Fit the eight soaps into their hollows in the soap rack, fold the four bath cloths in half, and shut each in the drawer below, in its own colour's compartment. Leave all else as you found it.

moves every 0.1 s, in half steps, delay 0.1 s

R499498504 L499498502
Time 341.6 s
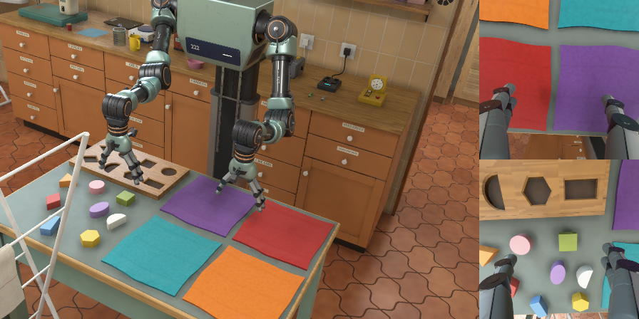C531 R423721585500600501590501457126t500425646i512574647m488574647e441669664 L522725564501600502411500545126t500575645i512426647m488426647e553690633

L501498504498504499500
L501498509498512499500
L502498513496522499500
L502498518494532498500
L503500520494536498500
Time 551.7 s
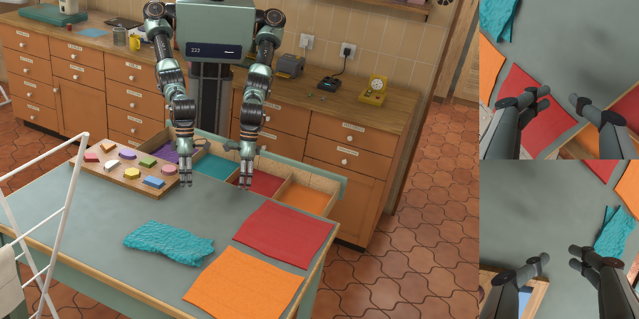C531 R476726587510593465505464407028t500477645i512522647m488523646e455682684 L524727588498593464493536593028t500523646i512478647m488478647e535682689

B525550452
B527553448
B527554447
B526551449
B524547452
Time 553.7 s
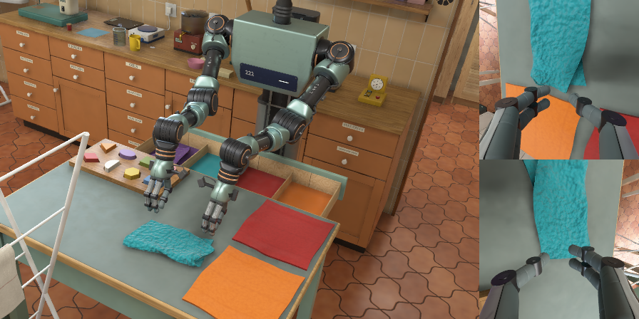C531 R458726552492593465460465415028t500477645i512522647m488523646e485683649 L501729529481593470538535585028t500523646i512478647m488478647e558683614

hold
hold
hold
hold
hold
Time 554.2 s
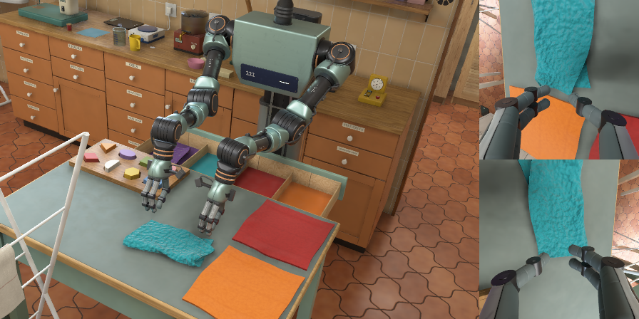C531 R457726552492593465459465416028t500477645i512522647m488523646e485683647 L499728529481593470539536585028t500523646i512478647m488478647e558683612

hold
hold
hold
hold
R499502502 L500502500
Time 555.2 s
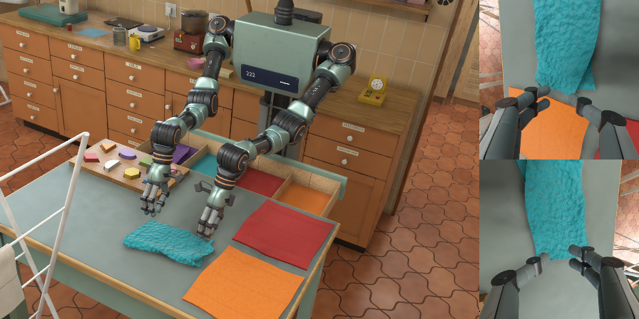C531 R456730551491593463459463417028t500477645i512522647m488523646e485684648 L498731526479593469539537584028t500523646i512478647m488478647e558682611

R492530497493500502500 L489526490494500504500
R494528498495500502500 L489526490494500504500
R496524499 L496524494
R500522500498500499500 L500520500
R501514503 L502512501
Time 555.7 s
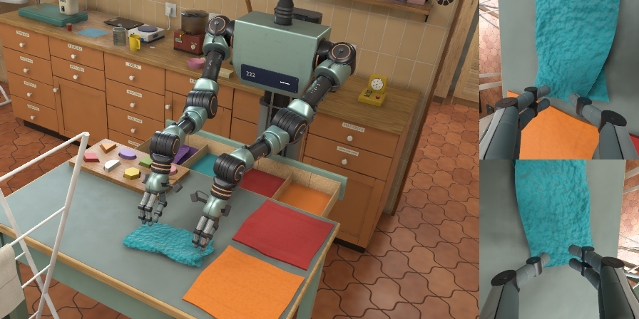C531 R454738549490591459459459419028t500477645i512522647m488523646e484685649 L495738523477591465537541583028t500523646i512478647m488478647e558679609

R502508505 L501508503
R501504504
hold
hold
hold
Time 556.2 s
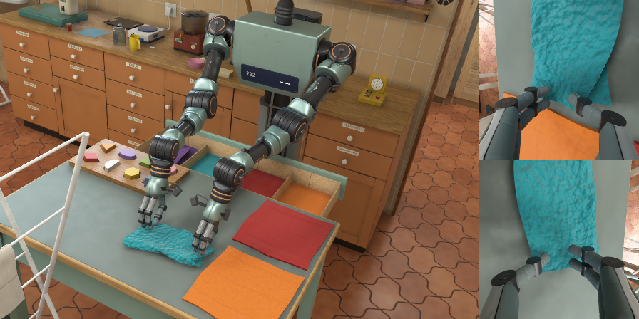C531 R454741550490591459459458419028t500477645i512522647m488523646e484686649 L495741523477591465537542583027t500523646i512478647m488478647e558679608

hold
R501496503
hold
R501496504
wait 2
R501498503
hold
R501500503 L502498505
R501504503 L504498506
R504502508 L507498511502500501500
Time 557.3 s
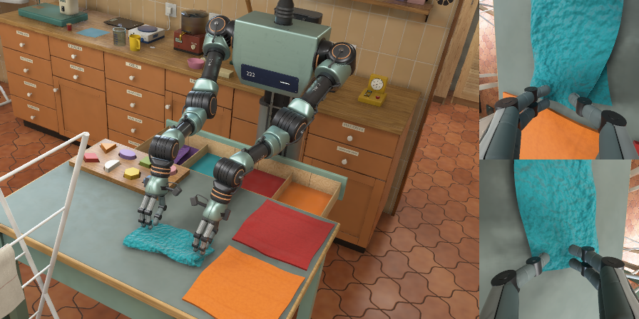C531 R454741550490591459459458419028t500477645i512522647m488523646e484686650 L495741523477591465537542583027t500523646i512478647m488478647e558679608

R506500513503500499500 L509500516504500499500
R508502518508500496500 L512500521505500498500
R510500519508500496500t500499501 L510500525508502496500
R512500521508500496500t500498501 L511502527508502494500t500502500
R513500524508498496500 L513502528508500494500
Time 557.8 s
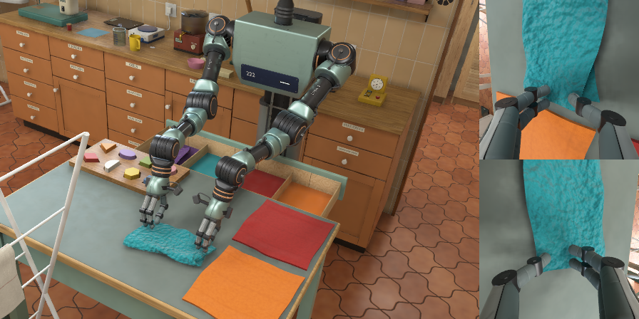C531 R455742552491592462458462418027t500479645i512522647m488523646e484687650 L497741526477592468537539584027t500522645i512478647m488478647e559683611

R513500524508498496500t500496501 L514502526508500496500
R511500523508500496500 L515502524508500496500
R511500523508500494500 L515502524508500496500
R511498523508500494500t500495502 L515502524508502496500t500503501
R512500521508500496500t500495502 L513502524508502496500
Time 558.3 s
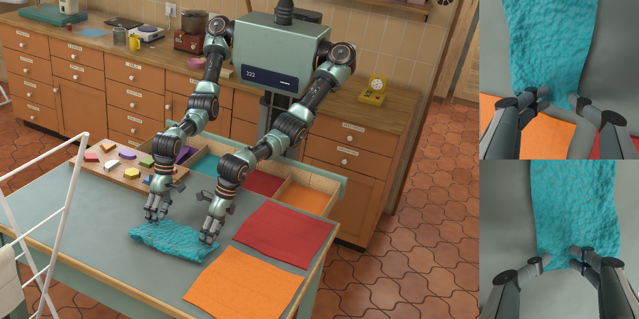C531 R458742557495595468458469415026t500479645i512522647m488523646e486689652 L500742533481595475539530587027t500522645i512478647m488478647e559686614

R512500521507498498500t500495502 L512500526508500496500
R511502523508498496500t500495501 L511500527508500496500
R511502523508500496500 L512500526508500496500t500504501
R510500520507500498500 L512500521505502498500t500503501
R507500515505500498500t500494501 L510500519505502498500
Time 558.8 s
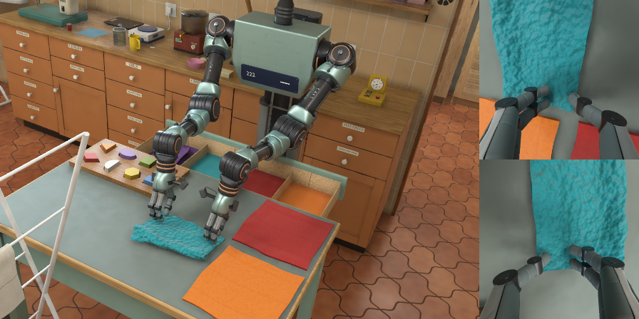C531 R461742563499597475457477413027t500478646i512522647m488523646e487691653 L504743539484597482541523588027t500523645i512478647m488478647e560689616

R507500511505500498500 L507498515
R506500508 L504498512503500499500
Lt500502501
R501500504
hold
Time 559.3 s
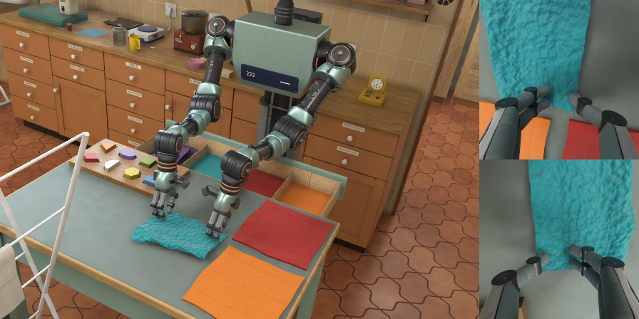C531 R462742565500598479457481412029t500477646i512522647m488523646e487691653 L505744543486598486542519589028t500524646i512478647m488478647e560691618

hold
R502500505503500499500 L503500503501500498500
R504502508506498500500 L504500506504500495500
R503502510508498501500 L504500508506500494500
R505500510511500500500 L504502508507500492500
R507502511513500498500 L507502511508500490500
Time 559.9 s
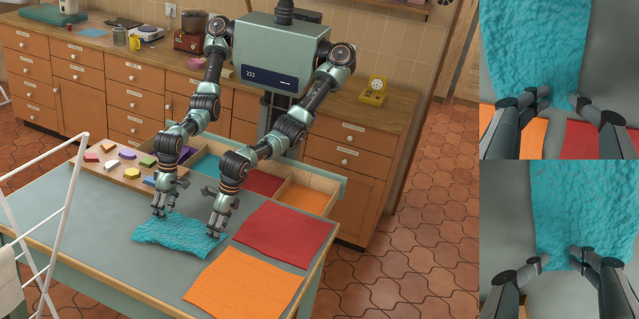C531 R463743566501599484458486411028t500477645i512522647m488523646e487690652 L506744544489599489543514589027t500523646i512478647m488478647e560689617

R508502513513500498500 L507502515508502488500
R507502515513500500500 L507502517508502490500
R507502515513498500500 L507502517508500490500
R506502513510498501500 L507504515507500492500
R505502510506500500500 L507504511504500495500
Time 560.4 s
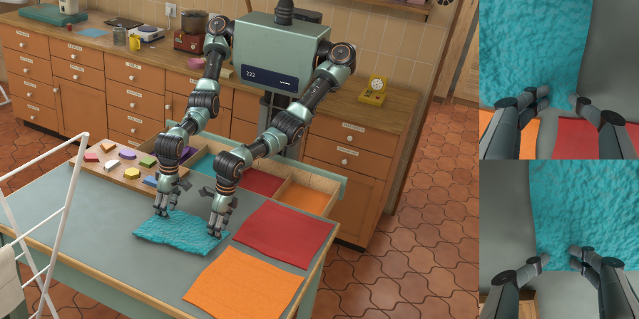C531 R464743569501600496458497409029t500477645i512522647m488523646e486685649 L507745547499600497544504590028t500522646i512478647m488478647e557685614

R506502508m500499500 Lt500504500
R504502508i500499500
L504502506503500499500
Rm500498500
Li500502499m500501499
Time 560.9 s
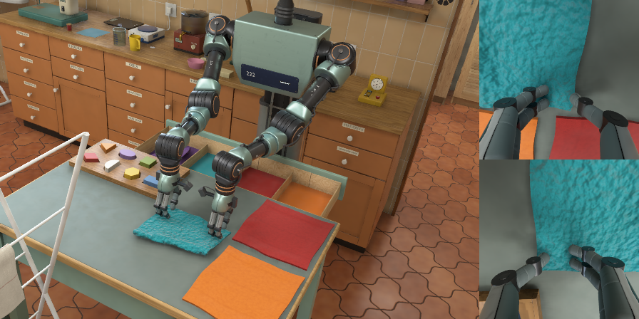C531 R465743570501600497458498409029t500477645i512522647m488523646e486685648 L508745548500600498544502590031t500525645i512476647m488478647e557684614

Lt500497499i500504499m500504499 B499500500
Lt500491498i500508498m500507498 B491500500
Ri500499500 L502502505t500485495i500512497m500511497 B476500500
Rm500497500 Lt500485495i500514496m500512496 B461500500
Rt500495502i500498500m500495500 Lt500492498i500510498m500509498 B451500501
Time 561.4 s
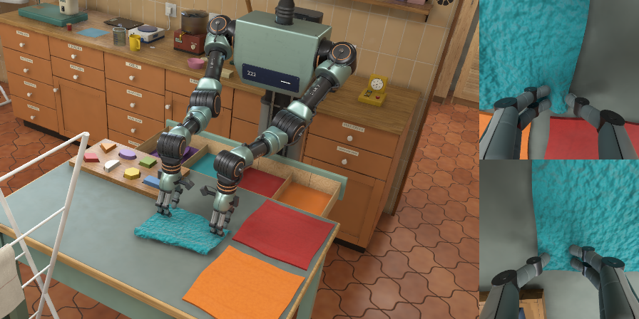C531 R466743574501600497458498409029t500478645i512523647m488525647e488685652 L510745552500600498544502590016t500515642i512481645m488482645e559684618

Lt500500501i500505500m500504500 B450500501
Rt500495502m500494500 Lt500503502i500501501 B460500500
Rm500496499 Lt500504502i500499501m500500501 B473500500
Rt500498500i500501500m500500499 Lt500503502i500499501m500499501
Rm500502500 Lt500503502i500498501
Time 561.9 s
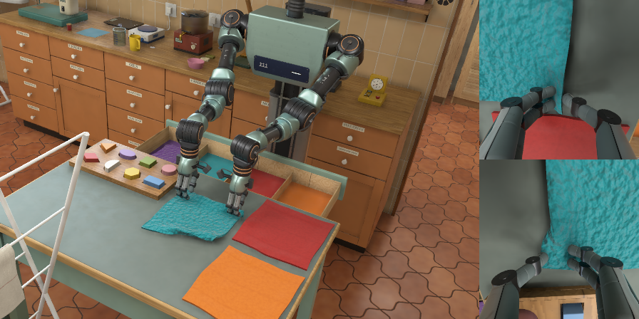C531 R478743596501600497458498409028t500475647i512521647m488519647e498685673 L521744574500600498544502590010t500514643i512487645m488487645e569684638

R497506497502500501500t500499500m500503500 Lm500499501
Rt500503499 Lt500507501i500492501m500491501
Ri500499500m500499500 Lt500507501i500487502m500486502
R501504503t500513496i500494498m500494498 Li500487502m500485502
Rt500519494i500488496m500488497 Li500489502m500488502
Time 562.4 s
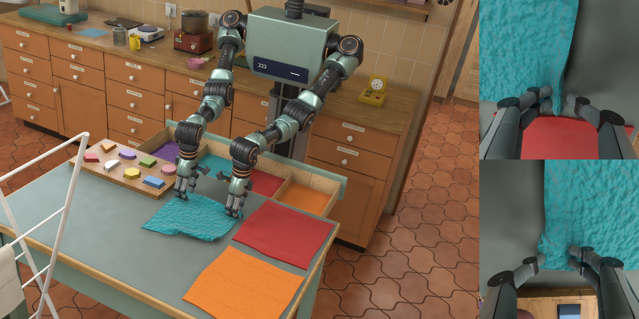C531 R477743595501600499458499409033t500470646i512521647m488520646e498684672 L520745572500600498544501590023t500521645i512481646m488481646e569684638

Rt500521492i500485495m500486495
Rt500513496i500490497m500490497 Lt500501500
Rt500503500i500496500m500496500
Rt500498503i500500502 L501498503
Rt500497502i500501502m500501502 Li500496501m500496501
